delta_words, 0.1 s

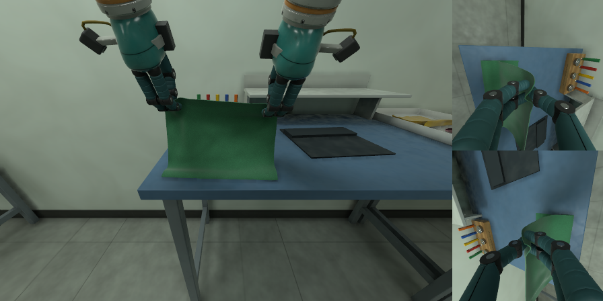R 94 72 315, -2 86 52, -3 52 -86, 0, tips 0 -6 146, 12 2 147, -12 4 147. L -112 61 322, 5 85 52, 3 -52 85, 0, tips 0 7 146, 12 -5 148, -12 -4 146. Base. Head 0 29. Camera 1065, 0 48 88, 100 0 0

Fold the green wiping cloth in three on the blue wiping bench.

R right 1t500516491i500487493m500488494 L near 1 tipaway 0t500483491i500515493m500512494 B500500500
